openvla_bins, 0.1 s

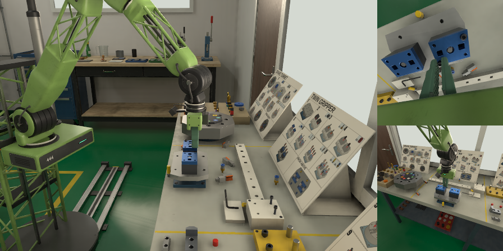R 23 78 1010, 0 93 36, 9 -35 93, 8. Camera 535, 0 -94 -35

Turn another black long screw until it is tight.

128 127 128 126 99 117 55
